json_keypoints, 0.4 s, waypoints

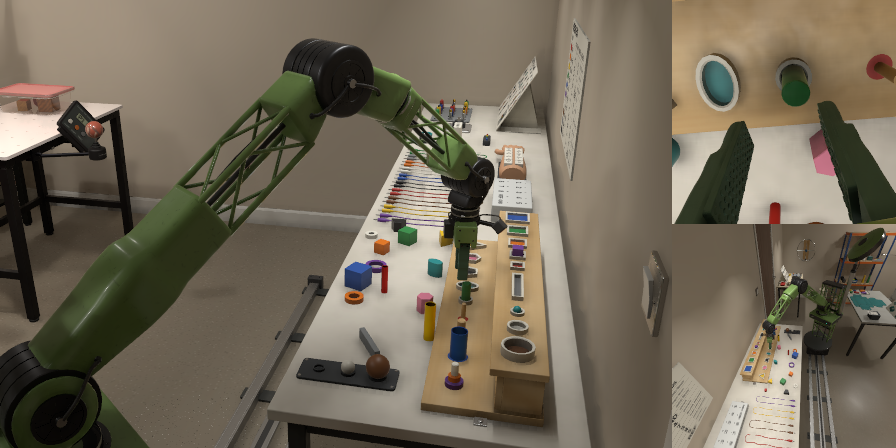R 996 -9 87, 0 0 -100, -68 -73 0, 48. Base. Camera -154 -983 826, 58 72 -38, 78 -63 0
{"arm": {"points": [996.0, -8.3, 207.4, 1019.6, 16.4, 87.4, 973.4, -33.5, 87.4]}, "base": [0.0, 0.0, 0.000]}

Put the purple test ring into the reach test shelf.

{"arm": {"points": [987.6, 138.7, 198.3, 1021.2, 168.2, 78.2, 954.7, 108.2, 78.3]}, "base": [0.1, 0.0, 0.000]}
